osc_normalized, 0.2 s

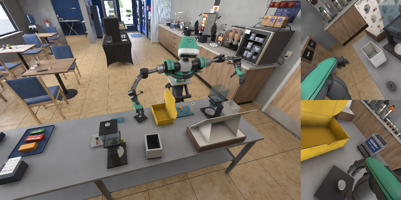R 469 -625 83, 0 0 -100, 91 41 0, 42, tips 15 18 125, 24 75 126, 6 76 125, -10 40 66, -21 39 60. L 427 423 295, 0 0 -100, -100 0 0, 96, tips 15 22 118, 21 -114 119, 4 -115 120, -13 -116 116, -28 -113 96. Base. Camera 1390 -719 963, -77 17 -61, 22 98 -1

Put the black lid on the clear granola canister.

[0.005, -0.004, -0.104, 0.000, 0.000, 0.000, 0.11, 0.000, 0.000, 0.000, 0.000, 0.000, 0.000, 0.000, 0.000, 0.000, 0.000, 0.000, 0.000, 0.000, 0.000, 0.000, 0.000, 0.000, 0.000, 0.000, 0.000, 0.000, -1.00, 0.000, 0.000, 0.000, 0.000, 0.000, 0.000, 0.000, 0.000, 0.000, 0.000, 0.000, 0.000, 0.000, 0.000, 0.000, 0.000, 0.000, 0.000]
